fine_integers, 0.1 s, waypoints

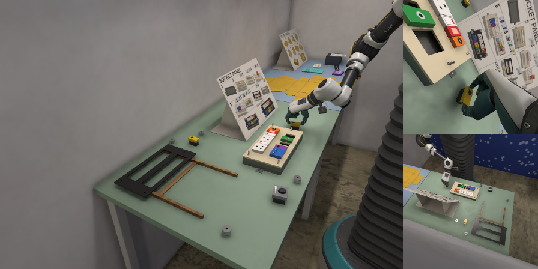R 152 -491 36, -28 -19 -94, 53 -85 1, 27, tips 14 16 124, 15 75 125, 7 43 74, -10 40 66, -21 39 60. Base. Camera 1183 75 599, -55 -68 -48, -76 65 -4
15174,-49125,3584,28826,8203,-5012,2745,1440,1646,12421,1461,7472,12535,656,4311,7442,-1033,4015,6609,-2142,3870,5966,0,0,0

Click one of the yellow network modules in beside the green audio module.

15103,-49183,3554,28826,8203,-5010,1103,1540,2662,12325,1557,6443,12341,653,4299,7316,-1033,4015,6509,-2104,3921,5925,11,-17,-3
